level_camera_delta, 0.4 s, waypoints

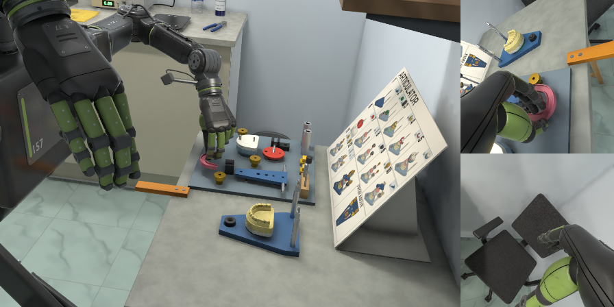R -129 265 459, 0 100 0, 73 0 -68, 96, tips 15 -12 123, 21 106 124, 4 106 125, -13 107 122, -28 104 102. L -9 596 1049, 0 100 0, -39 0 92, 12, tips 15 -34 124, 23 -59 125, 6 -61 126, -10 -42 57, -22 -42 51. Base. Camera 645, 3 49 87, 100 -7 0

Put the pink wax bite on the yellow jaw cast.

R500500500 L532479435500496500488t501492498i500504499m500505498r500498499l500500500 B500500500
